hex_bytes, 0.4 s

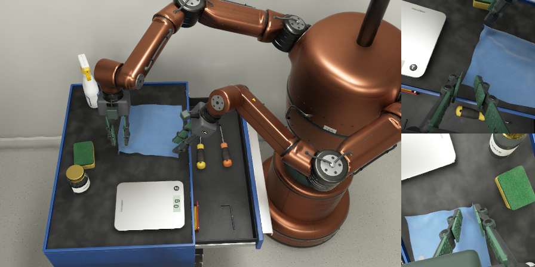R -246 1186 830, 1 98 -21, -100 0 -1, 30. L -47 1191 816, -53 85 -3, -5 0 100, 30. Camera 1369, 2 81 59, 100 -2 0

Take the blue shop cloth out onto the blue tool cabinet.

7097CF7E07F27AB7FFD218068748A2800800800C8F
